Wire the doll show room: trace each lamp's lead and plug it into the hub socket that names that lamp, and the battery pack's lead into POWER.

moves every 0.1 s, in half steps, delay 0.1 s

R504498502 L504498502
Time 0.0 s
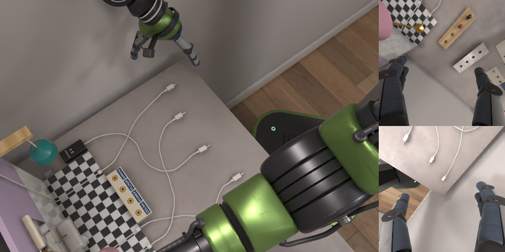C566 R481669377500600500402500521126t500425646i512574647m488574647e544589403 L478669240500600500598500480126t500575645i512426647m488426647e535597284

hold
hold
hold
L502496502
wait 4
Lt500499500i500501500m500501500
R504500502500500502500 L502498500498500502500t500491500i500509500m500509500
R506502502 L502498500498500504500t500488500i500512500m500512500
R508504504498500504500 L502496500496502506500t500489500i500511500m500511500
R510506506 L502494502496502508500t500489500i500511500m500511500
R510508508498502504500 L502492502494502510500t500489500i500511500m500511500
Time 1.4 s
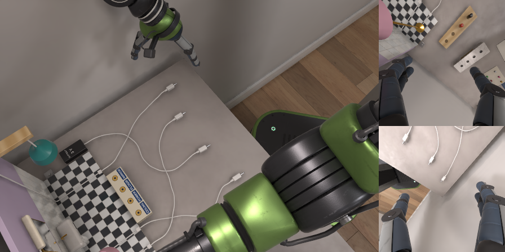C566 R481669377499600500402499521126t500425646i512574647m488574647e545590403 L478669239499600499598501480110t500564646i512437647m488437647e536597285

R512510508498502504500 L502492502494500510500t500489500i500511500m500511500
R512510508 L502490500494500512500t500489500i500511500m500511500
R512510508500500506500 L502490500494496512500t500489498i500511497m500511497
R514510508500500506500 L500490500492492514500t500489494i500511493m500511493
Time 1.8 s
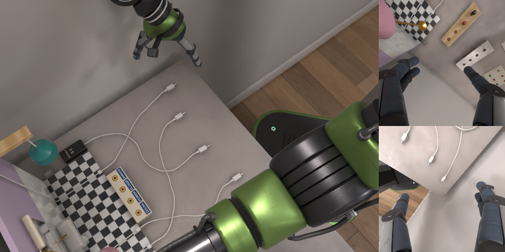C566 R482671378497600499402498521126t500425646i512574647m488574647e547592404 L477668239493600496598506479084t500551646i512450647m488450647e539600287

R514510508498502506500 L498488502490486516500t500488488i500512487m500512487
R514508508498502506500 L496488502490482518500t500488485i500512486m500512486
R514508508 L496486504490478520500t500489489i500511490m500511490
R516508508498500506500 L496484504490476522500t500489494i500511495m500511495
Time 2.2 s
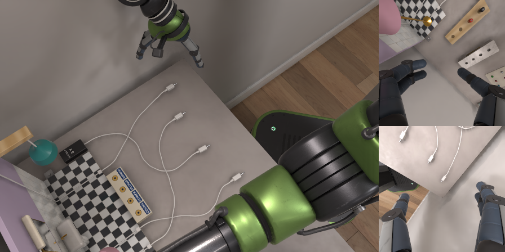C566 R484673379494600499403495522126t500425646i512574647m488574647e551596405 L476667239486599491598513485053t500536635i512466635m488466635e543603289

R518508510498500506500 L496482504490474524500t500490498i500510499m500510499
R518508510498502506500 L498480504490472524500t500495500i500505500m500505500
R518508510498502506500 L498476506490470526500t500495500i500505500m500505500
R518508510498502506500 L500474506490468526500t500497499i500502499m500502499
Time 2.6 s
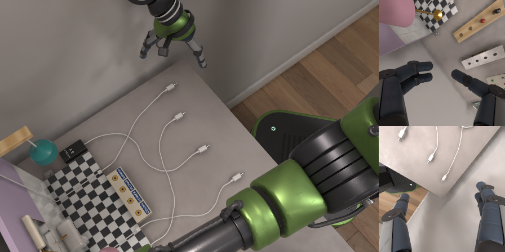C566 R486674380491600498403492523126t500425646i512574647m488574647e557600407 L475664239474595482597526499030t500524630i512477631m488477631e549606292

R520508512498502506500 L500472508492466528500t500490495i500507497m500507497
R520508514498502506500 L502472508492464528500t500496498i500502499m500502499
R522508514498502506500 L504468508494462528500t500492496i500506498m500506498
R524506514498502508500 L506468510494462528500t500504503i500498502m500498502
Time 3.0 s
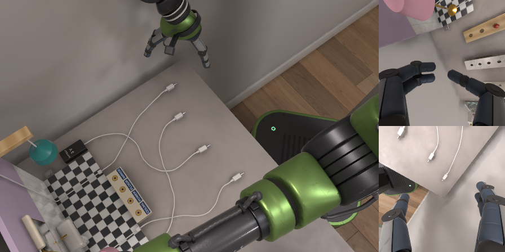C566 R488676381488599497403489524126t500425646i512574647m488574647e562603409 L474660240465589472590540515018t500517627i512482629m488482629e555609295

R524506512498500508500 L506468514496460528500
R526504510498500508500 L506466518498460528500
R526502508498502508500 L504466524500460528500
R526502510 L504464528502460526500
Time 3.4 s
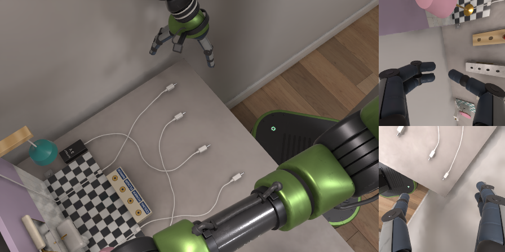C566 R492677383484599496404485524126t500425646i512574647m488574647e568607411 L475655241459583462578553532023t500521629i512480631m488480631e560611298

R526502512498502508500 L506466532504460526500
R526502512 L508466534506458526500
R528500512498502508500 L510468538508458526500
R528498510498502508500 L510470542510458524500
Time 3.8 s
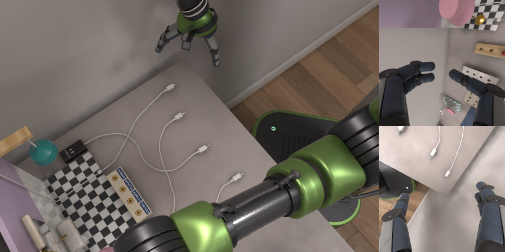C566 R495677384480598495405482525126t500425646i512574647m488574647e574609412 L475649246457578454561562549024t500521629i512480631m488480631e565613302

R530498512498502508500 L511472546512460522500
R528496512498502508500 L511476550516460520500
R528494512 L513478554518460518500
R530492512498502506500 L513480558520460516500
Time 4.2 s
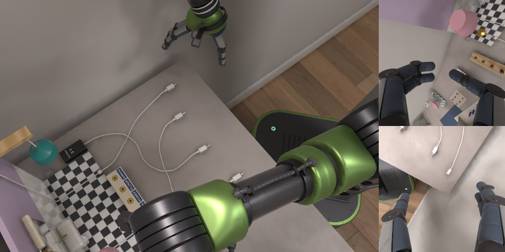C566 R499677386476597495406478527126t500425646i512574647m488574647e581612414 L477645252459576450540564565024t500521629i512480631m488480631e569614305

R530492512498502508500 L513484560522460514500
R530492514498502508500 L515490562522462512500
R530490514498500508500 L513494564524462510500
R530490514498500508500 L513500568526462506500
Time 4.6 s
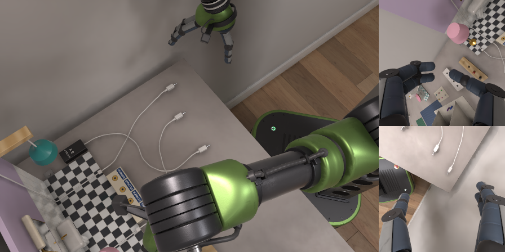C566 R504676388472596494407475528126t500425646i512574647m488574647e588614416 L478643261464579450520558579024t500521629i512480631m488480631e572615307

R530490512498502508500 L509504568528462502500
R528488512 L507506570530464500500
R528488512500502506500 L507508572530466496500
R530488512500502506500 L509508574530466494500
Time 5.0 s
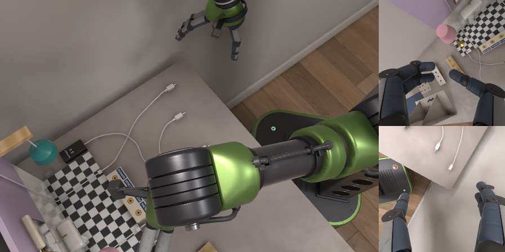C566 R508674389469595493408472529126t500425646i512574647m488574647e594615417 L480644272473586456502546589024t500521629i512480631m488480631e572615308

R530488510498502508500 L513508576530468492500
R530486510498502508500 L515504578530468492500
R530486510 L519500578530470490500
R532486512498500506500 L521498578530470488500
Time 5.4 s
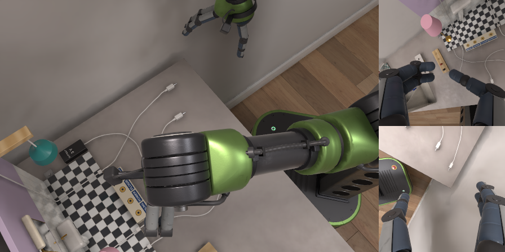C566 R511673391465594493410469530126t500425646i512574647m488574647e600616419 L481646283482592465489533594024t500521629i512480631m488480631e572615308

R530486512498500506500 L523498578530472486500
R530486512498502506500 L525500576530474484500
R528484510498502506500 L525498576528476482500
R528482510500502506500 L525498574526476482500
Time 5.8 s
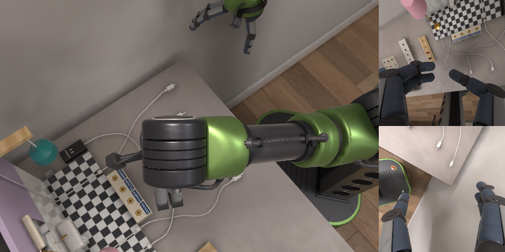C566 R516671392462592492411466530126t500425646i512574647m488574647e606616420 L485646295494597478476520595024t500521629i512480631m488480631e572615309

R526482508500500506500 L525494574526478480500
R526482508500500506500 L527492572524480480500
R526482508498500506500 L527488570524480480500
R526484508498502506500 L527486566522482480500
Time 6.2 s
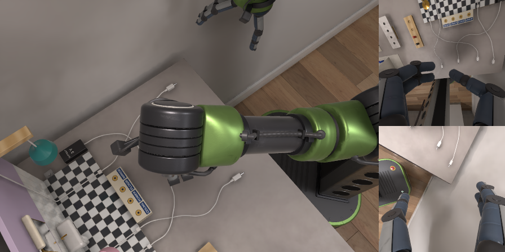C566 R520668394459591492412463531126t500425646i512574647m488574647e613616422 L489645308508599493465509593024t500521629i512480631m488480631e572615310

R524484508 L527486564520484480500
R524484506498502504500 L527484558518486480500
R522484506498502504500 L527484552518486482500
R522486506500500504500 L527484546516488482500
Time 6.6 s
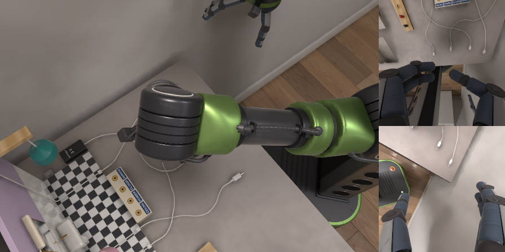C566 R524665395457590492414461532126t500425646i512574647m488574647e618616422 L493643318519598505457504590024t500521629i512480631m488480631e572615311

R518486506500500504500 L526484544514488484500
R518486504500500504500 L524486540512490484500
R516484504 L520488536510492486500
L514492524508494490500
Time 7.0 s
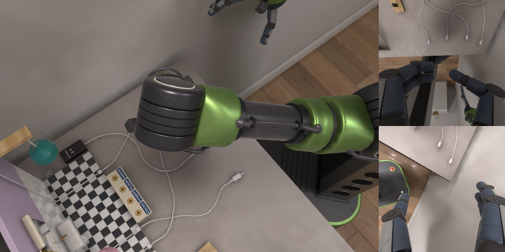C566 R526663396455589492414460532126t500425646i512574647m488574647e620615423 L497641325526596513452501588024t500521629i512480631m488480631e572615311

R508492502500500502500
hold
hold
R502500500
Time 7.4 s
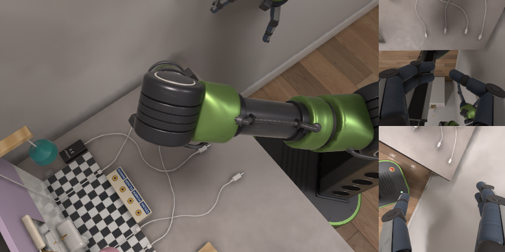C566 R527662396454588492415459532126t500425646i512574647m488574647e622615423 L498640328529594517450500587024t500521629i512480631m488480631e572615311

hold
hold
hold
L504498500
R504498500
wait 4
R502504502 L502504500
R502514502e500514500 L502514500e500514500
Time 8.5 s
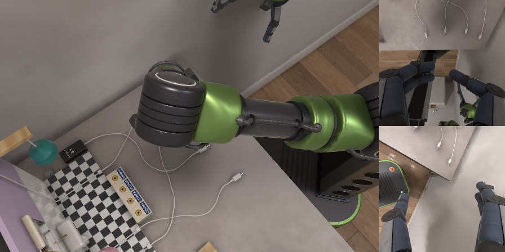C566 R527662396454588492415459532126t500425646i512574647m488574647e623615423 L499640328530594517450500587024t500521629i512480631m488480631e572615311

R502528502e500528500 L504526500e500528500
R502540500e500544500 L504540500e498544500
R502552500e500552500 L502552502e500552500
R502564500e500556500 L502564502e502556500
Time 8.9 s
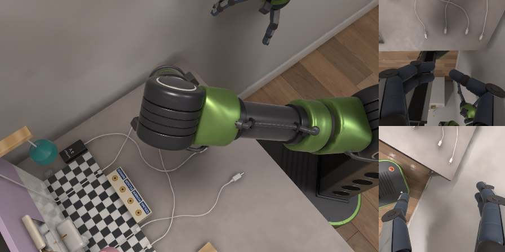C566 R528665396454588492415459532126t500425646i512574647m488574647e623618423 L499644328530594517450500587024t500521629i512480631m488480631e572618311

R502566500e500558500 L502566500e502558500
R502566500e500558500 L502566500e502558500
R502558500e500558500 L502558500e500558500
R502556500e500558500 L502556500e498558500
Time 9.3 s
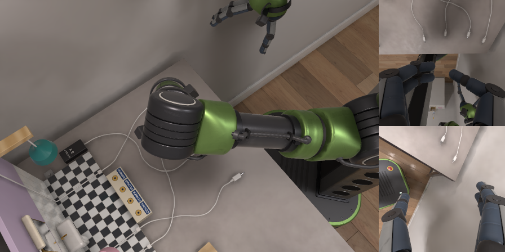C566 R527675396454588492415459532126t500425646i512574647m488574647e623627423 L499654328530594517450500587024t500521629i512480631m488480631e573627311

R502556500e500558500 L504556500e498558500
R502558500e500558500 L502558500e500558500
R502556500e500558500 L502556500e500558500
R502558500e500558500 L502556500e498558500
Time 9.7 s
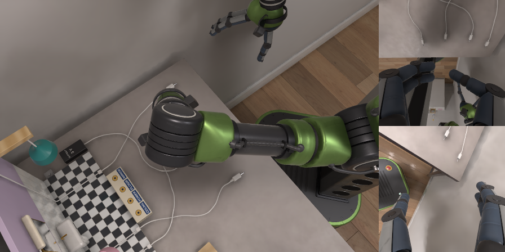C566 R527685396454588492415459532126t500425646i512574647m488574647e623636424 L499663328530594517450500587024t500521629i512480631m488480631e573636311

R502558500e500558500 L502556500e498558500
R502556500e500558500 L502554500e498558500
R502556500e500558500 L502556500e498558500
R502554500e500558500 L502556500e498558500
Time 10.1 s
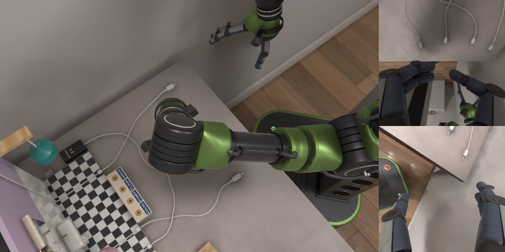C566 R527695396454588492415459532126t500425646i512574647m488574647e623647424 L499673328530594517450500587024t500521629i512480631m488480631e573648311

R502554500e500558500 L502556500e498558500
R502556500e500558500 L502556500e500558500
R502556500e500558500 L502556500e500558500
R502558500e500558500 L502556500e500558500
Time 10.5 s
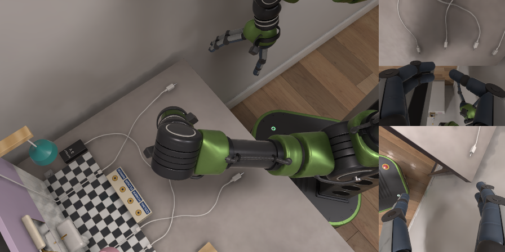C566 R528703396454588492415459532126t500425646i512574647m488574647e623654424 L499681328530594517450500587024t500521629i512480631m488480631e573654311

R502556500e500558500 L502556502e500558500
R502554500e500558500 L502554502e498558500
R502548500e498558500 L502548500e496558500
R500538500e498552500 L502536500e494550500
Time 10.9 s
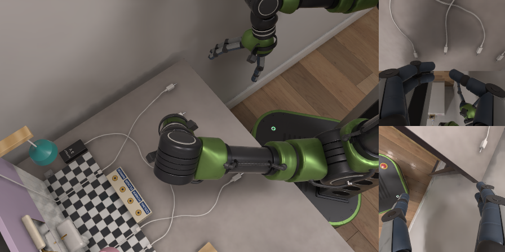C566 R528713396454588492415459532126t500425646i512574647m488574647e623665424 L499691328530594517450500587024t500521629i512480631m488480631e573666311

R500524500 L502522500
hold
L502504500
hold
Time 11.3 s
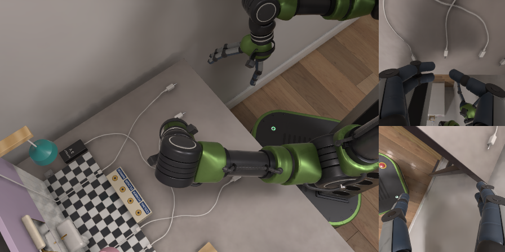C566 R527716396454588492415459532126t500425646i512574647m488574647e622670423 L499695328530594517450500587024t500521629i512480631m488480631e572670311

hold
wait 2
Lt500507506i500494506m500494506
Lt500523516i500477515m500477515
Lt500542517i500458517m500458517
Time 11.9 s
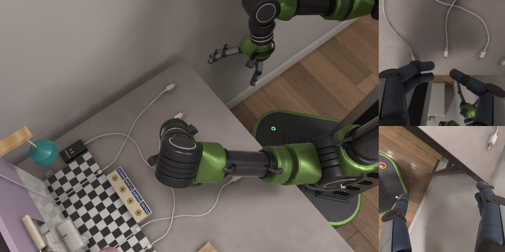C566 R527717396454588492415459532126t500425646i512574647m488574647e622670423 L499695328530594517450500587030t500525633i512477634m488477634e572670311

Lt500543510i500454509m500454509
Lt500529502
Lt500516498i500484498m500484498
Li500494499m500494499
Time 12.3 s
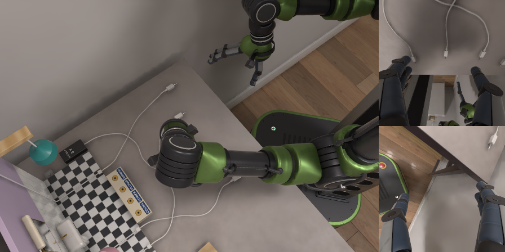C566 R527717396454588492415459532126t500425646i512574647m488574647e622670423 L499695328530594517450500587126t500571646i512429647m488429647e572670311

Lt500504499
L502500500t500496500i500505500m500505500
L502506502502504500500t500488500i500512500m500512500
L504512506504508500500i500512500m500512500
L504516508506512500500t500490499i500511499m500511499
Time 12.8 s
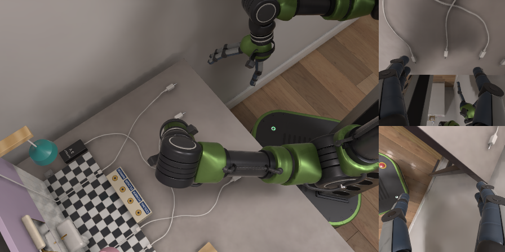C566 R527717396454588492415459532126t500425646i512574647m488574647e622670423 L499695328530594517450500587121t500570646i512432647m488432647e572670311

L504520510508514500500t500489500i500511500m500511500
L506524510510516500500t500489500i500511500m500511500
L506528510510518498500t500488500i500512500m500512500
L508530510512520498500t500489500i500512500m500512500
